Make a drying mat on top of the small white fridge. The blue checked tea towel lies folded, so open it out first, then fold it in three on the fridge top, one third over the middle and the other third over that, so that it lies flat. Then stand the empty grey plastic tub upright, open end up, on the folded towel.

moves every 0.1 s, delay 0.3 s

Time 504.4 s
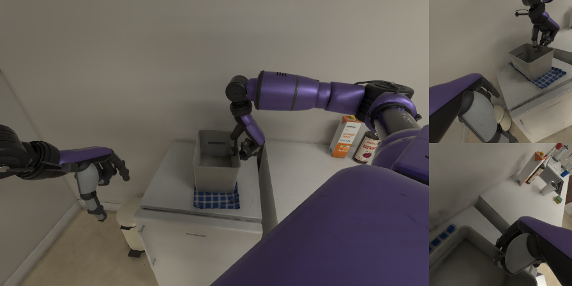C535 R527647439461592499592539501004t527569715i541599718m511598718r482575598l461573589e632559387 L414630361518598499493500400096t526502718i526335720m511424630r483429615l463432604e322565231 E462534

hold
Rt500493500i500504500m500505500r500499503l501499503
Rt500490502i501507501m500507501r501494506l502497508
Rt499490502i501507501m500507501r500498508l501498505
Rr500499505l502498509
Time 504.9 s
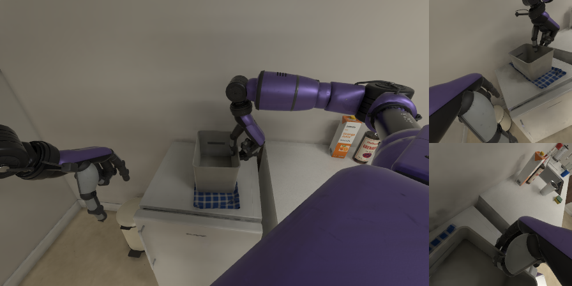C535 R527647439461592499592539501013t527564715i540603718m511604718r482575599l461573590e632559387 L414630361518598499493500400096t526502718i526335720m511424630r483429615l463432604e322565231 E462534

Rt500494500i500505500m500505500r500499503l501498507
Rt500491500i500508500m500508500r500500503l501499507
Rr500500503
Rr500500504l501500502
Rt500495500i500504500m500504500r500500504
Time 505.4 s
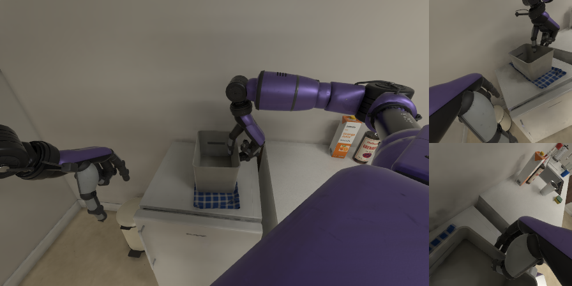C535 R527647439461592499592539501038t526550717i541614719m511615719r482571608l462568602e632559387 L414630361518598499493500400096t526502718i526335720m511424630r483429615l463432604e322565231 E462534

Rt500492500i500508500m500507500r500500504
Rr500500503
Rr500499502
Rt500497500i500502500m500503500
hold
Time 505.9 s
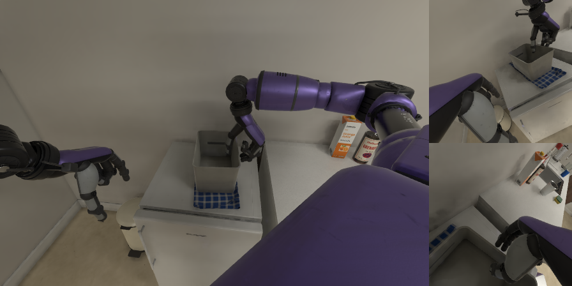C535 R527647439461592499592539501058t526540717i541624719m511624719r483571614l463568604e632559387 L414630361518598499493500400096t526502718i526335720m511424630r483429615l463432604e322565231 E462534

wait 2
R500498499t500499500i500501500
R500495499
R501490499t500497500i500503500m500503500
R503482499
R504475499t500496500i500504500m500504500
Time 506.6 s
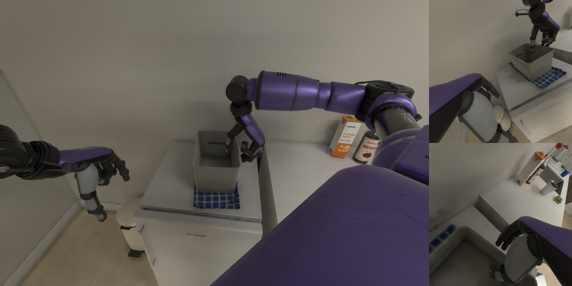C535 R527646439461592499592539501064t526537717i541627719m511627719r483570615l463568604e632559387 L414630361518598499493500400096t526502718i526335720m511424630r483429615l463432604e322565231 E462534

R504469499501499500500
R502465499500498500500t501497500i500503500m500503500
R501462499500498499500
R500462499500497499500t500496500i500504500m500504500
R501466497500495499500e482490510
